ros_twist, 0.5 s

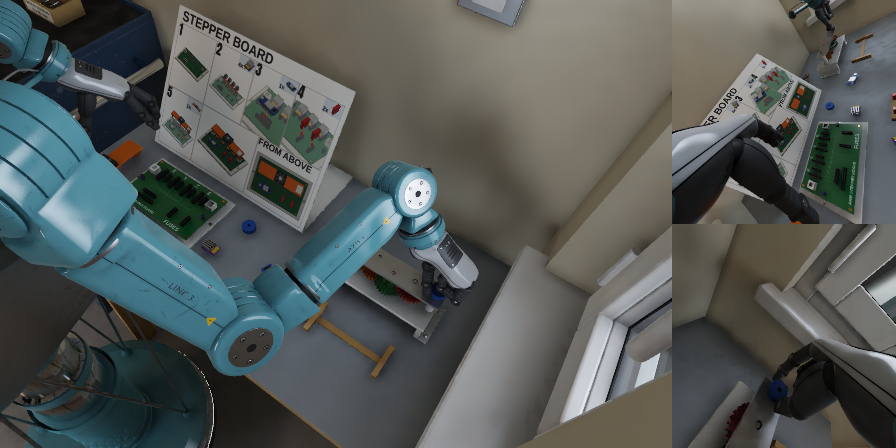R 281 -637 119, 0 0 -100, -32 -95 0, 7, tips 5 31 124, 25 63 126, 6 44 71. L 367 -15 180, 0 0 -100, -59 80 0, 96, tips 15 12 123, 21 -106 124, 4 -106 125. Base. Camera -119 -539 786, 57 12 -81, 31 -95 7

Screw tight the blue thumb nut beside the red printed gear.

right_twist: {linear: {x: 0.000, y: 0.000, z: 0.000}, angular: {x: 0.00, y: 0.00, z: 0.00}}
right_gripper: {position: 0.000}
right_thumb: {thumb_x: 0.010, thumb_y: -0.012, thumb_z: 0.002}
right_index: {index_x: -0.012, index_y: 0.012, index_z: 0.003}
right_middle: {middle_x: 0.000, middle_y: 0.000, middle_z: 0.000}
left_twist: {linear: {x: 0.000, y: 0.000, z: 0.000}, angular: {x: 0.00, y: 0.00, z: 0.00}}
left_gripper: {position: 0.096}
left_thumb: {thumb_x: 0.000, thumb_y: 0.000, thumb_z: 0.000}
left_index: {index_x: 0.000, index_y: 0.000, index_z: 0.000}
left_middle: {middle_x: 0.000, middle_y: 0.000, middle_z: 0.000}
cmd_vel: {linear: {x: 0.000, y: 0.000}, angular: {z: 0.000}}
